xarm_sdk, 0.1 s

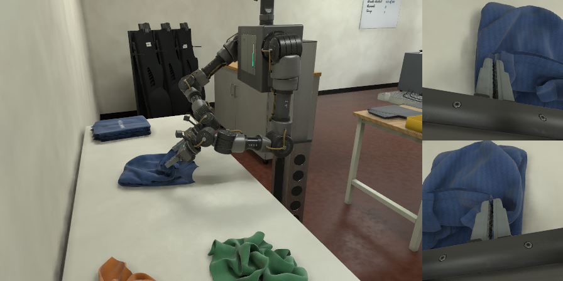R 499 36 897, 83 -2 -56, -2 -100 0, 5. L 542 203 898, 77 -22 -60, -27 -96 0, 3. Base. Camera 575 1356 1446, -17 -91 -36, -98 20 -2
right.set_servo_cartesian([499.4, 35.5, 896.5, -179.8, -55.9, -1.4])
right.set_gripper_position(36)
left.set_servo_cartesian([542.0, 202.8, 897.6, 179.8, -53.0, -15.8])
left.set_gripper_position(27)
base.move(0.0, 0.0, 0.0)

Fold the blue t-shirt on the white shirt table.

right.set_servo_cartesian([487.4, 37.6, 887.9, -180.2, -57.0, -1.1])
right.set_gripper_position(0)
left.set_servo_cartesian([531.4, 205.9, 889.5, 180.0, -54.2, -15.9])
left.set_gripper_position(0)
base.move(-0.2, 0.0, 0.0)
